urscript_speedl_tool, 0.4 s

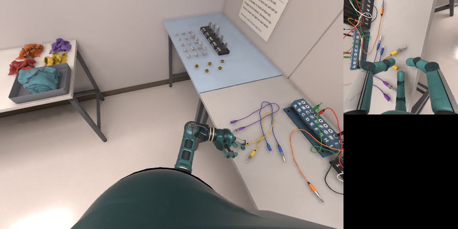R 303 701 285, 75 65 -15, -63 76 12, 30, tips 0 -23 153, 20 12 152, -20 11 153. Base. Camera 1620, 0 83 56, 100 0 0

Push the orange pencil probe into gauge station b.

speedl(in_tool([0.002, 0.000, 0.003, 0.00, 0.00, 0.00]), a=5)
rq_move(204)
set_thumb([0.000, 0.000, 0.000])
set_index([0.000, 0.000, 0.000])
set_middle([0.000, 0.000, 0.000])
set_base([0.023, 0.000, -0.060])
